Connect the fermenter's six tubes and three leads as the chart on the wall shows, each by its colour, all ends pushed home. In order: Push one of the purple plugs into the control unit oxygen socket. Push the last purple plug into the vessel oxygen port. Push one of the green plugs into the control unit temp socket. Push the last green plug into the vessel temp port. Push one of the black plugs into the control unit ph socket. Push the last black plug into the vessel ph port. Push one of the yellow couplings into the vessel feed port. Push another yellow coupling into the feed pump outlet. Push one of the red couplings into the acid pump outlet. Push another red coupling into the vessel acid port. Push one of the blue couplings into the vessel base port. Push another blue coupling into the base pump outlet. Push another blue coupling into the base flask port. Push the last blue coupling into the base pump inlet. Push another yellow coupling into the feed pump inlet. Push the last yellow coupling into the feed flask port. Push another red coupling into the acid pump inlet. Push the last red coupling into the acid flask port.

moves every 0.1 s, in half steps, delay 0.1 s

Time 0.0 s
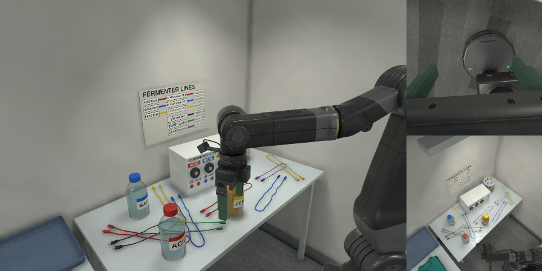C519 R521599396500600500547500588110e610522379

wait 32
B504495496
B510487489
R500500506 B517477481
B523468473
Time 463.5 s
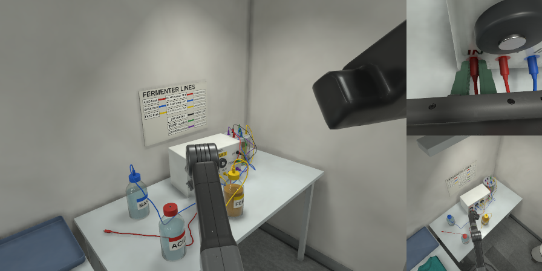C519 R485676546469570564581484557012e501581432

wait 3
R488494514
R489494512
R493494508
R497494503
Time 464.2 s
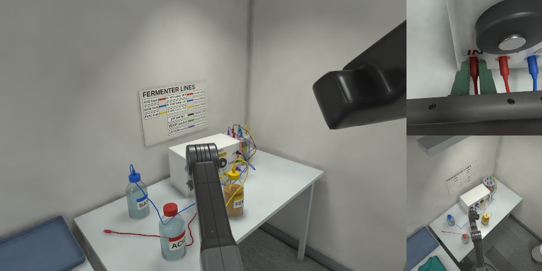C519 R485676546469570564581484557012e501581431

R501494498
R502494494
hold
hold
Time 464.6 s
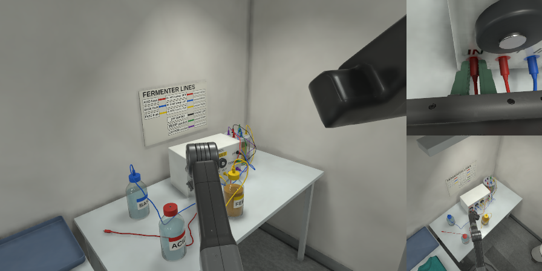C519 R485676546468569565581483557012e501580431

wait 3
R501494498500500500515
R500494500500500500510
hold
hold
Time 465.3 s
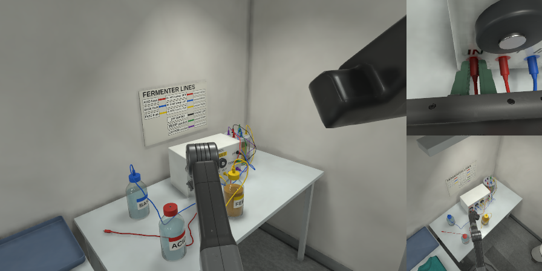C519 R485675546468569565581484557015e501580431

hold
hold
hold
hold
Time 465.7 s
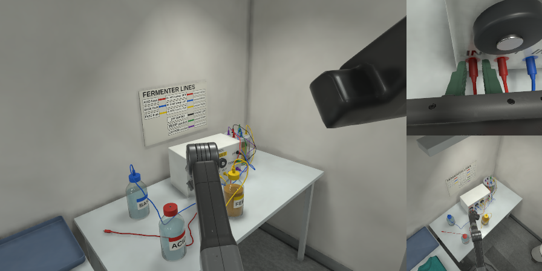C519 R485675546468569565581484557022e501580431

hold
hold
R498498496
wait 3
R502494494
R505488488
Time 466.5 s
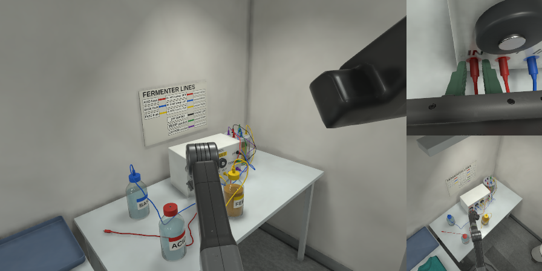C519 R485675546468569565581484557022e501580431

R507480480
R511476472
R514474469
R514474472
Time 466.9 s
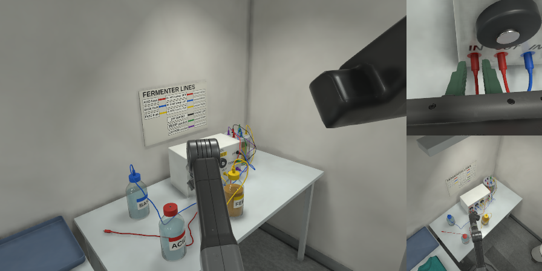C519 R487672541468569565581483557022e503573427

R511480478
R508486485
hold
R501496496
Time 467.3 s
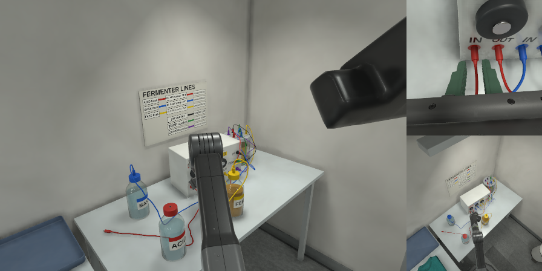C519 R489668538468569565581484557022e504570425

hold
hold
hold
R495488493500500500507
R491478486498498499500
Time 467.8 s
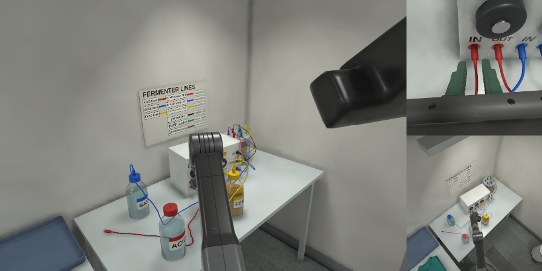C519 R489667537468569565581484557022e504569425

R483460474497498497500
R475446465494498498500
R466432454491496498500
R461428447490494496500
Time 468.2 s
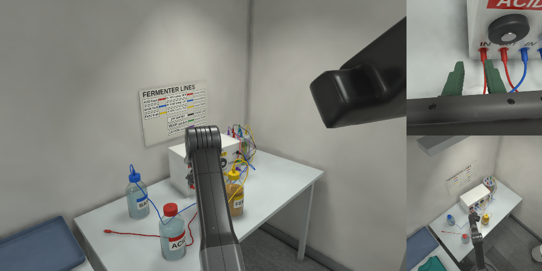C519 R484656530468572561579485559029e501560417

R455432445490494496500
R447438445491494498500
R440440444493492499500
R437442442493490499500
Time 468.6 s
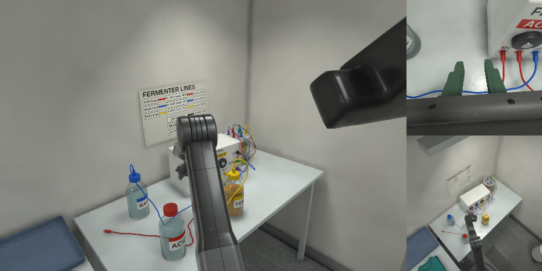C519 R472642518467577555576487564029e497549406

R439448439493490499500
R442454436493490502500
R439462433495488503500
R435468435496486502500
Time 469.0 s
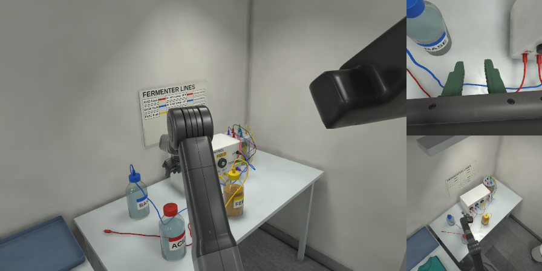C519 R459632504462579548570491570029e494541395

R428476434496484502500
R425482434495484503500
R424490438496484505500
R423498443496482505500
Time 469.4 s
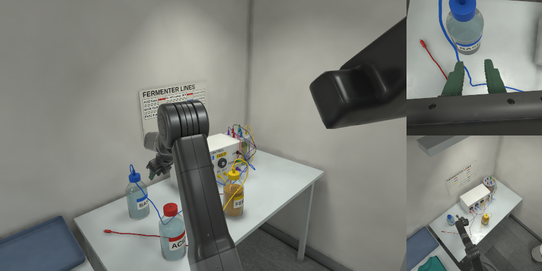C519 R442628490455579541562494579029e490537387

R422512447496480505500
R419524450498482506500
R418534454499482504500
R421540460499480504500
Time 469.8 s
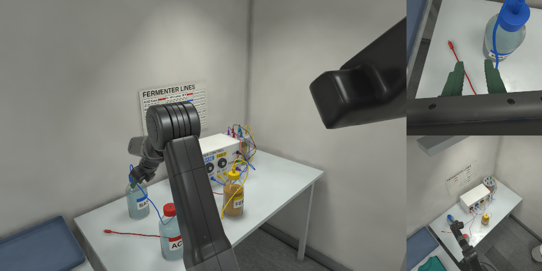C519 R424634480448579532550498587029e484539386

R427550473499482507500
R434560484501484508500
R444570494502484507500
R453576502503484505500
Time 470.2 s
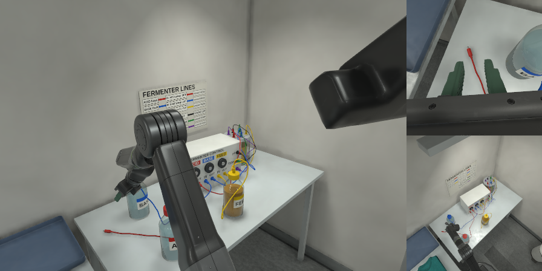C519 R409647476440576525538500592029e476546393

R461576505502486507500
R463574505502488507500
R469568508502488507500
R474564509503490505500
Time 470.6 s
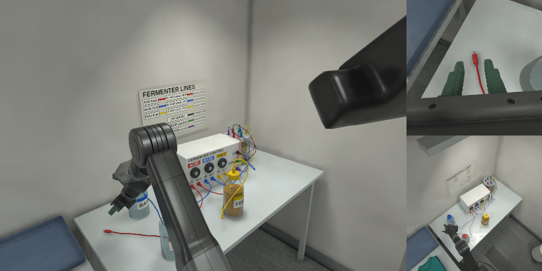C519 R401664477434573520528500596029e469558403

R482558508502492504500
R486548507500494503500
R492532506500496503500
R496518502
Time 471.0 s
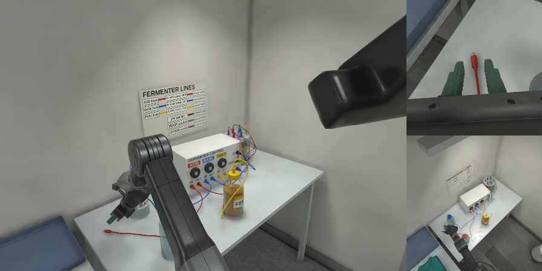C519 R397675479432571517524500597029e466567409

hold
hold
R500498497
hold
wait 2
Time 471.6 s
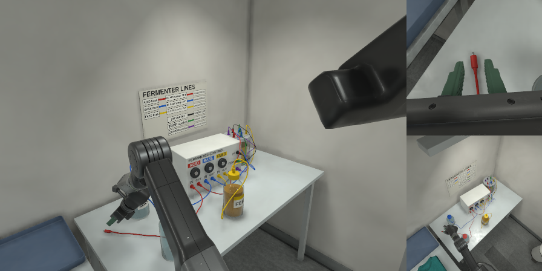C519 R397676479432571517524500597029e466567409

hold
hold
R503498500
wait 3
R497502497502498501500
R493508499
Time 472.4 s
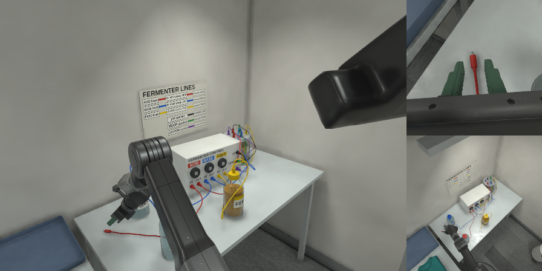C519 R397676480432571517524500597029e466568410

R490520499500496500500
R487530499500494500500
R483534501500494500500
R479532500499496502500
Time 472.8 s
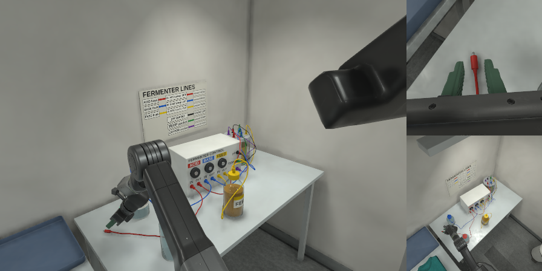C519 R394682480431571515520499598029e463573412

R482528500500496503500
R487524499
R492516501
R494512500
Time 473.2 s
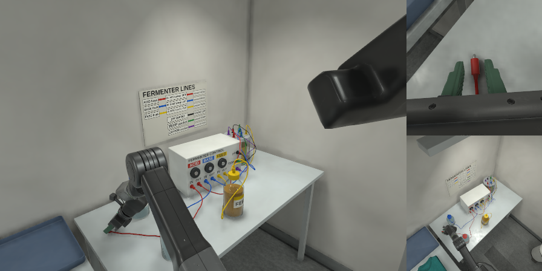C519 R391688480430570513518500598029e461579415

R497506500
R498502499
R498500499
hold
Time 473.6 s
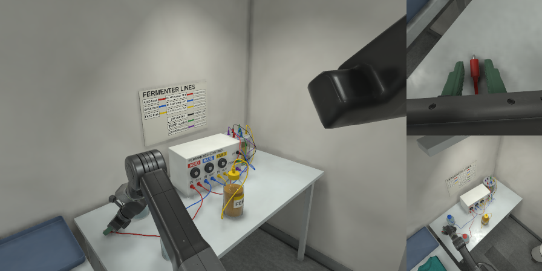C519 R390690481430570513518500598029e460580415

hold
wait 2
R501502498
R501504498
hold
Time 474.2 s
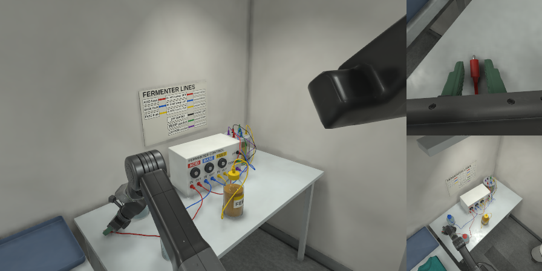C519 R390690481430570513518500598029e460580415

hold
hold
R501500498500500500471
hold
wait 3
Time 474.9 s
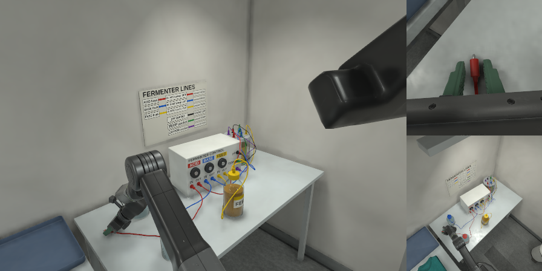C519 R390690480430570513518500598013e460580415

hold
hold
R500500500501500498500
hold
hold
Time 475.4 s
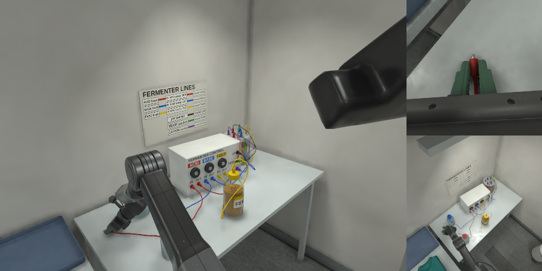C519 R390690480430570513518500598012e460580415

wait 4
R504492498
R508484497
R512468492500498500500
R516456488500496497500
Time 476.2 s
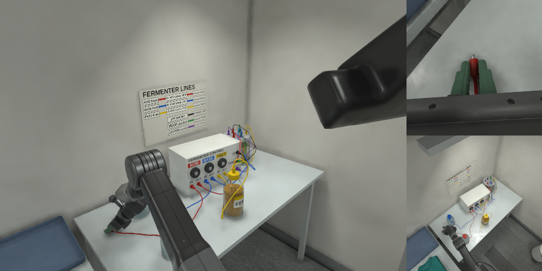C519 R391688480430570513518499598012e461577414

R522440484499494492500
R522428482501490487500
R523420477500484484500
R525416471503482481500
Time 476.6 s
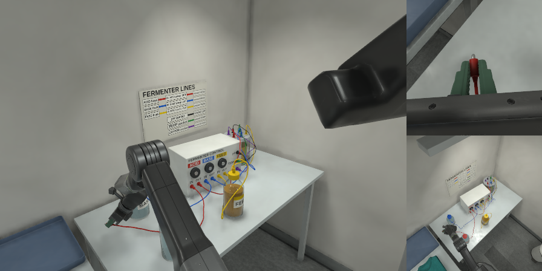C519 R395674477434575509511498599012e465566408

R528414466503482479500
R530414463503482476500
R533420465503480473500
R538426466501480472500
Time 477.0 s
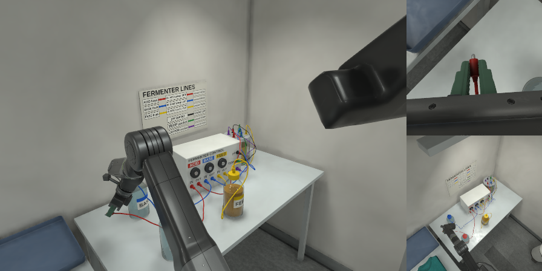C519 R402656470447585502497495600012e469553397

R541430469502480470500
R542430468504480469500
R543432469505480470500
R545436473505482470500
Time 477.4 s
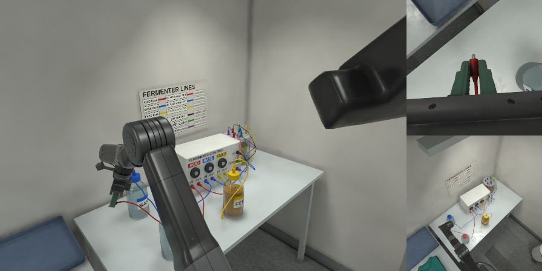C519 R411640463467594498481495598012e471546389

R549446474506484468500
R557452475506484468500
R557450475506484468500
R555448477509484468500
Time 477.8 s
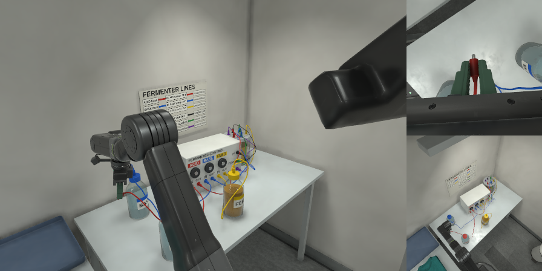C519 R423629458490599500468497595012e474540382

R555454477511484467500
R558462476511486467500
R564472482512488468500
R569478486514488469500
